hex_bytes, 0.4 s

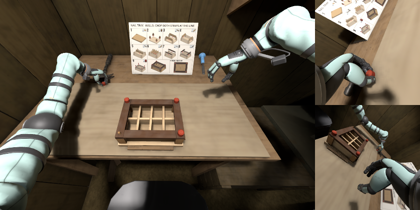R 244 275 358, 0 100 0, -98 0 18, 32, tips 13 17 104, 20 61 105, 5 61 105. L -332 432 525, 0 100 0, -51 0 -86, 14, tips 13 -26 104, 20 -52 106, 5 -55 105. Base. Head 1 42. Camera 459, 0 78 63, 100 0 0

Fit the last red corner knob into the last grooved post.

8008008008008008009AD8008008008008008008008008008DE7FD53B8A17D88AEFFF800800800800800800800800800800800800800800
